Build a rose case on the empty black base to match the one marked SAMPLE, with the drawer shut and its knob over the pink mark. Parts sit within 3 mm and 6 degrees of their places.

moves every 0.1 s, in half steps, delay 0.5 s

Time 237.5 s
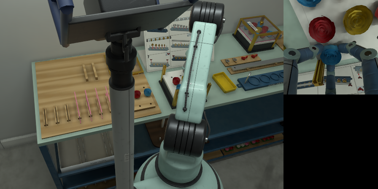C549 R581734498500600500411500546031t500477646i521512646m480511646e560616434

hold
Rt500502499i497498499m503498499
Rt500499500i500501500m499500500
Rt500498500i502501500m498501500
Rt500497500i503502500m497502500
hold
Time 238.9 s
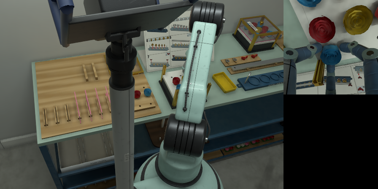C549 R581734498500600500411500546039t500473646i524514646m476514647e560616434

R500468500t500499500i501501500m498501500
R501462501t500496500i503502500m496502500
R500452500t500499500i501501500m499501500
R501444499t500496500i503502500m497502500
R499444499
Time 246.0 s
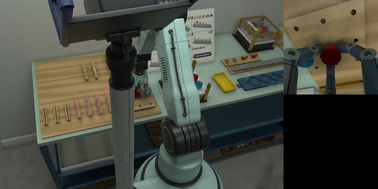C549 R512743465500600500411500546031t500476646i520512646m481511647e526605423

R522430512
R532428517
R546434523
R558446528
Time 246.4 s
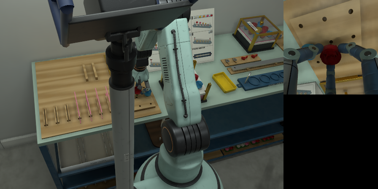C549 R513736465500600500411500546031t500476646i520512646m481511647e528601418

R566460534
R570472539
R576482542
R579488542
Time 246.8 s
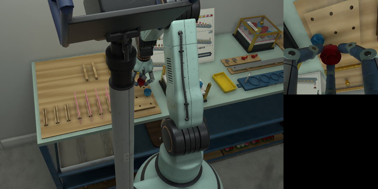C549 R518722468500600500411499546031t500476646i520512646m481511647e533594410

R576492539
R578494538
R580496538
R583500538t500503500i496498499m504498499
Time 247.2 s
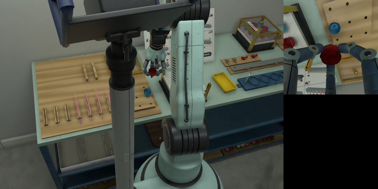C549 R533713476499600500411499546031t500476646i520512646m481511647e539594411

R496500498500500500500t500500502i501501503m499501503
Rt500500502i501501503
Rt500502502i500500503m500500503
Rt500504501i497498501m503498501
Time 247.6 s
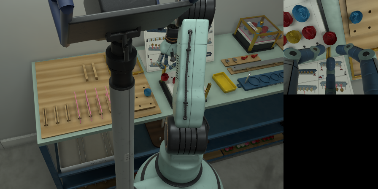C549 R547712483499600500411499546019t500481645i515509644m486508644e544596415

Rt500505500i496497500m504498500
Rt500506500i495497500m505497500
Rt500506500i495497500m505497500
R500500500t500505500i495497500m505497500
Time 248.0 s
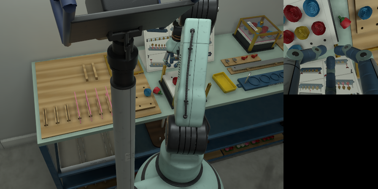C549 R552712485499600500411499546017t500482646i514509646m487508646e545597416

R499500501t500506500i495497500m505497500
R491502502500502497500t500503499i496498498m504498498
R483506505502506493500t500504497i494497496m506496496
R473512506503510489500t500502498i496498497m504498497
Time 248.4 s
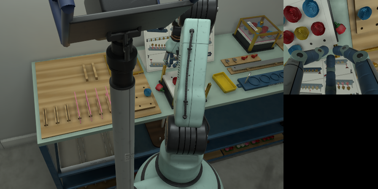C549 R552712485499600500411500546008t500488647i510506647m490506647e545597416

R464518505504514483500t500499499i501500499m499500499
R461528508505516479500t500494500i506503500m494504500
R460538509507518478500t500495500i504503500m495503500
R466546507507520478500t500492500i507504500m492505500
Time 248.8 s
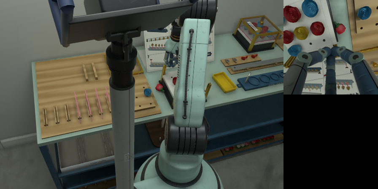C549 R550712485501600500412501547000t500492647i507504648m494504648e544597416

R473554503507520478500t500495500m495503500
R483562502505516482500t500494500i505503500m495503500
R493568501503510486500t500497500
R500568500502506493500
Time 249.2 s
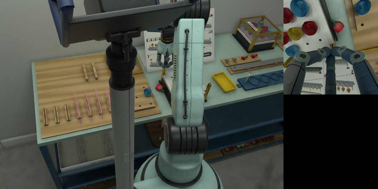C549 R544716487512599502417509555003t500490646i508505647m492504647e540599418

R503562500
R504550499
R504536502
R501518501
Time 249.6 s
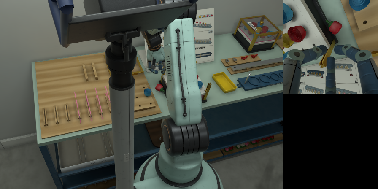C549 R539729488529596504428519567020t500481647i515509647m485509647e531608427

hold
hold
hold
R500502500
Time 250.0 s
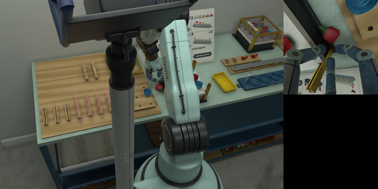C549 R539741488531595503430521568022t500481647i516510647m484510647e530613432

R500508500
R500512500
R500512500
R500510503
R499508501
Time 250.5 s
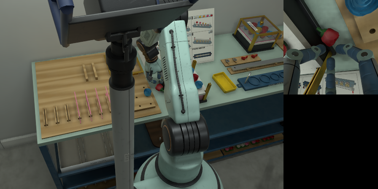C549 R539743488531595504430520568022t500481647i516510647m483510647e530615433

R500506500
R500504500
R500504500
R500504500
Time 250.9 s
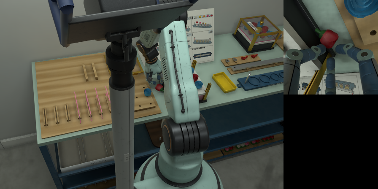C549 R539745488531595504430520568022t500481647i516510647m483510647e530617434

R500500500
hold
hold
hold
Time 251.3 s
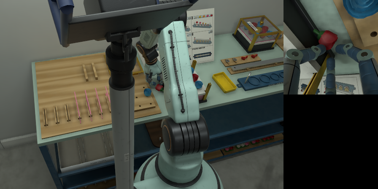C549 R539746488531595504430520568022t500481647i516510647m483510647e530617435

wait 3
R497500497
R494500497
R494500497501500499500
R496502496
R495502494
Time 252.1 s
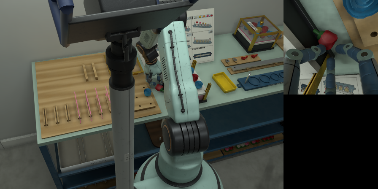C549 R539747488531595504430520568023t500481646i516510647m483510647e530617435

R495500494t500499501
R495500494
R495500494
R495502494
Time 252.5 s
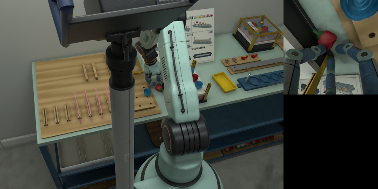C549 R538746488531595504430520569023t500481646i516510647m483510647e529617435

R496502496
R496500496
R496500496t500500499
R496502496
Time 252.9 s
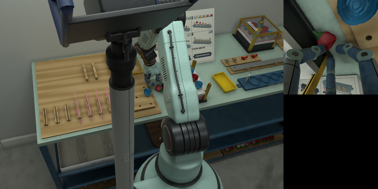C549 R537746486532595504430520569023t500480647i516510647m483510647e528616434

R494502497
R493500495
R495500494
hold
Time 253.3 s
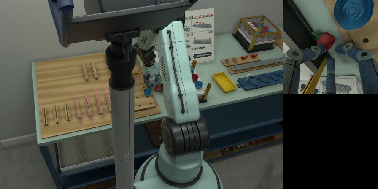C549 R536746485532595504430520568023t500480647i516510647m483510647e528616434

hold
hold
R500496500
R500492500i501501500m499501500
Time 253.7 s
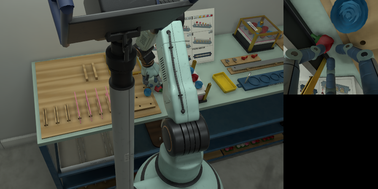C549 R535747484532595504430520569023t500480646i516510647m483510647e527616433

R500488500497500500500
R500486500493500501500t500497500i504502500m496502500
R501490501487500504500
R504494502481502503500t500494500i505503500m495503500
R506496503481502503500i504502500
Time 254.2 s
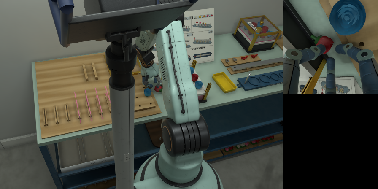C549 R535746484532595504430520569023t500480646i517510647m483510647e527615433

R507498502480502505500t500495500i505503500m495503500
R507498502480502505500t500496500i504502500
R508498503480502505500t500495500i505503500m495503500
R511500501481502503500t500496500
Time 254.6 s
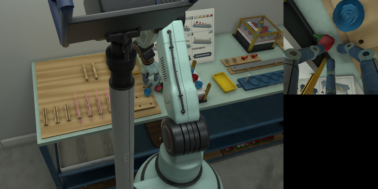C549 R535744484530595498430524567030t500477646i520511647m480512647e528616434

R511504501483500502500
R507510499489500502500
R506516500
R503514500
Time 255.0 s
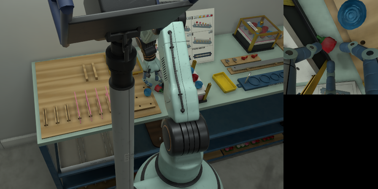C549 R536743484528595485430531564041t500472646i524514647m476514647e530619436

R501512499
R501512499
R503512500
hold
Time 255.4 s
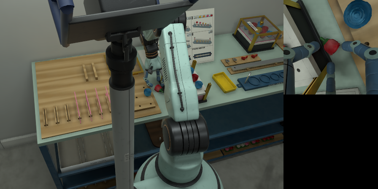C549 R538744484525593473430537561048t500468646i528516647m472516647e531624440

R500504500
hold
hold
hold
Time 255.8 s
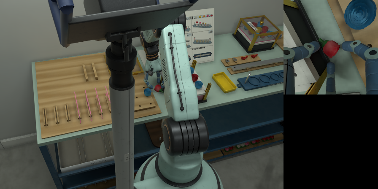C549 R539747483525593473430537561049t500468646i528516647m472516647e531626441

R500504500
R501508499
R501510499
R500508500
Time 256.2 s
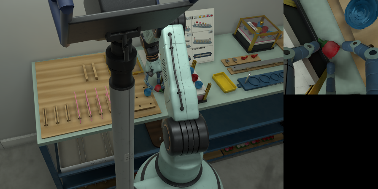C549 R539748483525593473430537561049t500468646i528516647m472516647e532626441

R500504500
hold
hold
hold
R501500501t500501500i497498499m503498499
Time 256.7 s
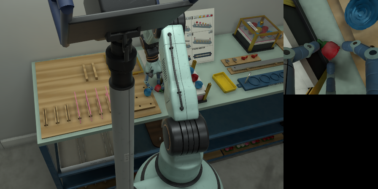C549 R539750483525593473430537561049t500468646i528516647m472516647e531627442

Rt500505499i493496498m507496498
Rt500504500i496498500m504497500
Rt500504501i498499501
Rt500501500i498499500m502499500
Rt500506498i492495497m509495497
Rt500501500i499500500m500501500
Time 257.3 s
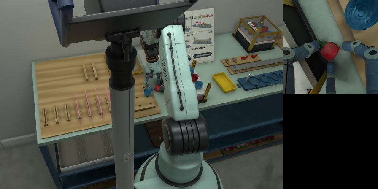C549 R539750483525593473430537561048t500468646i527516647m473516647e532627442

Rm499501501
Rt500502500i498499500m502498500
Rt500506498i493496497m507495497
Rt500507498i492495497m509495497
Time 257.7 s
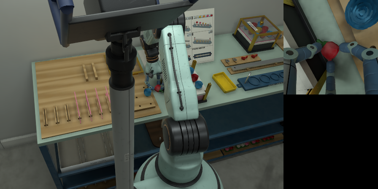C549 R539750483525593473430537561037t500473646i522513646m478513646e532627442

Rt500504499i496497499m505497498
Rt500504499m503498499
hold
hold
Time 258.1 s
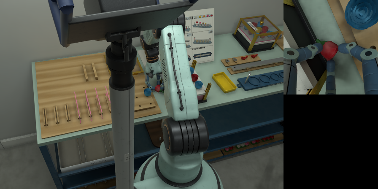C549 R539750483525593473430537561029t500476646i519511645m481511646e532627442

hold
hold
hold
hold
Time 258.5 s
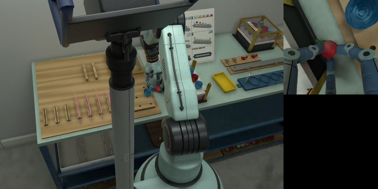C549 R539750483525593473430537561026t500477646i517510645m483510645e532627442

R500500500
R500498500m502497500
R500496500m502497499
R500494500t500505498i496497498m503497499
R499490499
R499488499t500504499i497497499m504498499
R497488500i497499500m504499499
R497488500t500502500i497499499m504498498
R500500500t500500502i501501502m500500502
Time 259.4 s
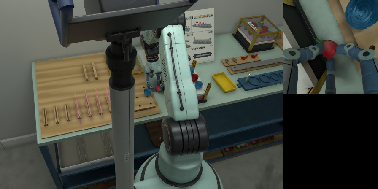C549 R539749483525593473430537561024t500478645i517510645m483509645e532627442

Rt500500502i501500503
Rt500501502i501500503m499501503
Rt500503501i498499501m502499501
Rt500504500i496498500m504498500
